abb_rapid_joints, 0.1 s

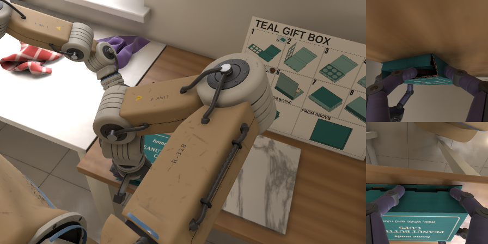R joints 107 4 -114 126 -65 -13 104, 307 -99 26, 20 6 -98, -24 97 1, 74, tips 0 -45 146, 0 46 147. L joints 90 11 -123 65 -17 46 -25, 421 -10 27, -27 -71 -65, 95 -29 -9, 39, tips 0 33 139, 0 -23 139. Torso joints 443. Base. Camera 17 -355 710, 58 30 -76, 53 -85 6
T_ROB_R: MoveAbsJ [106.9,4.4,-114.5,125.7,-65.3,-12.7,104.2], vmax, fine, tool0;
T_ROB_R: g_MoveTo 74.1;
T_ROB_R: Set_thumb [0.0,-44.8,146.1];
T_ROB_R: Set_index [0.0,45.9,146.6];
T_ROB_L: MoveAbsJ [89.8,10.6,-122.7,65.0,-16.7,46.0,-24.7], vmax, fine, tool0;
T_ROB_L: g_MoveTo 39.4;
T_ROB_L: Set_thumb [0.0,33.2,139.0];
T_ROB_L: Set_index [0.0,-22.8,138.7];
Set_torso [443.5];
Set_base [0.0,0.0,0.0];

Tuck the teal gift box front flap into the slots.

T_ROB_R: MoveAbsJ [106.7,4.1,-114.7,125.2,-65.4,-13.0,104.5], vmax, fine, tool0;
T_ROB_R: g_MoveTo 71.7;
T_ROB_R: Set_thumb [0.0,-44.8,145.8];
T_ROB_R: Set_index [0.0,43.4,146.6];
T_ROB_L: MoveAbsJ [89.8,10.7,-122.6,65.5,-16.7,45.6,-24.6], vmax, fine, tool0;
T_ROB_L: g_MoveTo 69.3;
T_ROB_L: Set_thumb [0.0,42.8,139.5];
T_ROB_L: Set_index [0.0,-42.6,139.7];
